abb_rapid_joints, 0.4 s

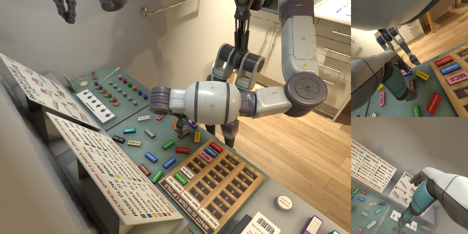R joints 90 32 -43 107 53 -113 50, 697 -121 547, 0 0 -100, 100 0 0, 119, tips 21 -13 152, 30 130 154, 6 130 155. L joints 69 37 -72 93 96 -107 -119, 546 153 78, 0 -1 -100, 100 7 0, 45, tips 21 -13 153, 22 -103 155, 9 -54 93. Torso joints 545. Camera 1001 579 782, -47 -52 -71, -71 70 -4
T_ROB_R: MoveAbsJ [90.2,31.6,-42.9,106.8,53.0,-112.8,50.0], vmax, fine, tool0;
T_ROB_R: g_MoveTo 119.0;
T_ROB_R: Set_thumb [21.3,-13.5,151.9];
T_ROB_R: Set_index [30.0,129.6,153.6];
T_ROB_R: Set_middle [5.7,130.3,154.5];
T_ROB_L: MoveAbsJ [69.5,37.1,-72.1,93.5,96.2,-107.5,-118.9], vmax, fine, tool0;
T_ROB_L: g_MoveTo 44.8;
T_ROB_L: Set_thumb [21.2,-13.3,153.3];
T_ROB_L: Set_index [21.5,-102.5,154.7];
T_ROB_L: Set_middle [8.5,-54.5,92.7];
Set_torso [544.7];

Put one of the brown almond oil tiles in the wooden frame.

T_ROB_R: MoveAbsJ [90.1,31.6,-42.9,106.8,52.9,-112.7,50.0], vmax, fine, tool0;
T_ROB_L: MoveAbsJ [77.0,33.6,-85.7,90.7,97.2,-104.6,-129.0], vmax, fine, tool0;
T_ROB_L: g_MoveTo 45.2;
T_ROB_L: Set_thumb [21.3,-12.9,153.2];
T_ROB_L: Set_index [21.5,-102.2,154.7];
T_ROB_L: Set_middle [8.5,-54.7,92.2];
